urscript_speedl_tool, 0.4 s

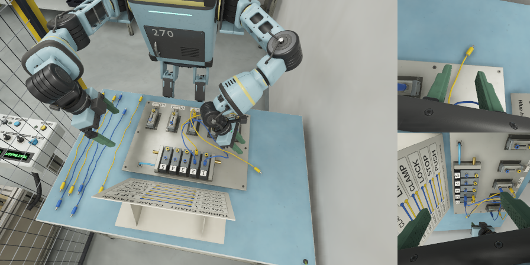R -258 575 364, 37 93 4, -9 -1 100, 110. L 176 783 406, 61 77 -20, -30 0 -95, 38. Base. Camera 911, 1 86 51, 100 -1 0

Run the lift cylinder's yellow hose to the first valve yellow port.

speedl(in_tool([0.000, 0.000, 0.000, 0.00, 0.00, 0.00]), a=5) # right
rq_move(0) # right
speedl(in_tool([-0.034, 0.000, 0.152, -0.03, 0.40, 0.02]), a=5) # left
rq_move(166) # left
set_base([0.000, 0.000, 0.000])
